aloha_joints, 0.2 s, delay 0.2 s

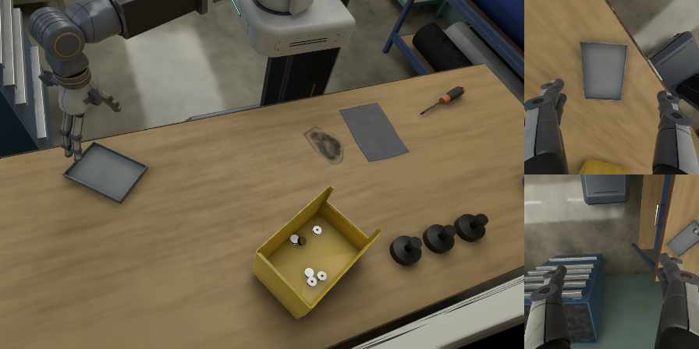R joints -24 115 157 0 -115 -66, 529 42 1224, 0 0 -100, 0 100 0, 126, tips 0 -75 146, 12 74 147, -12 74 147. L joints 25 91 149 0 -91 21, 568 410 992, 1 0 -100, -69 -72 0, 126, tips 0 76 146, 12 -74 147, -12 -74 147. Torso joints 715. Camera 478 992 1659, -28 -47 -84, -93 35 12
[0.434, 1.593, 0.149, 0.003, -1.588, 0.372, 1.00, 0.000, 0.076, 0.146, 0.012, -0.074, 0.147, -0.012, -0.074, 0.147, -0.417, 2.009, 0.157, -0.001, -2.009, -1.154, 1.00, 0.000, -0.075, 0.146, 0.012, 0.074, 0.147, -0.012, 0.074, 0.147, 0.715]

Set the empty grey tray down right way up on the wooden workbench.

done
